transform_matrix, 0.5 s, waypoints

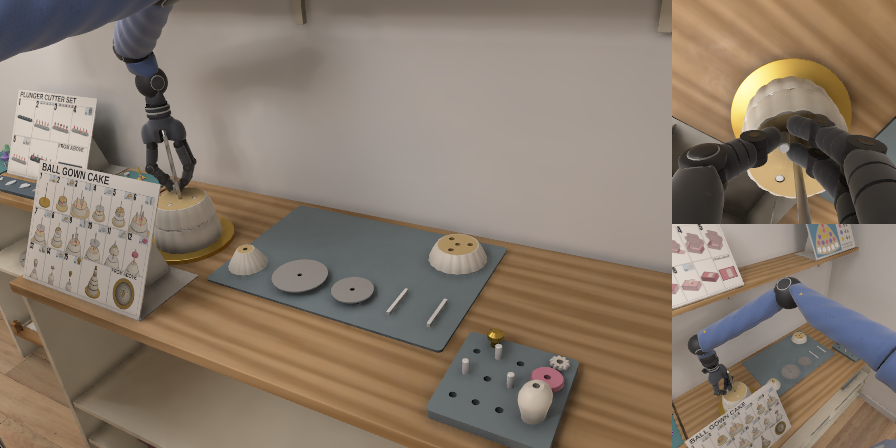R 823 48 152, -7 -6 -100, 50 -86 2, 4, tips 0 -14 177, 15 12 178, -15 14 178. Base. Camera -150 -1113 788, 72 49 -49, 52 -85 -10
matrix: 0.861 0.503 -0.069 0.823 0.500 -0.864 -0.058 0.048 -0.089 0.016 -0.996 0.152; gripper: 0.004; thumb: 0.000 -0.014 0.177; index: 0.015 0.012 0.178; middle: -0.015 0.014 0.178
base: 0.000 0.000 0.000

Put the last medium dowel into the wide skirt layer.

matrix: 0.861 0.503 -0.068 0.823 0.500 -0.864 -0.058 0.048 -0.088 0.016 -0.996 0.152; gripper: 0.012; thumb: 0.000 -0.018 0.177; index: 0.015 0.016 0.178; middle: -0.015 0.018 0.179
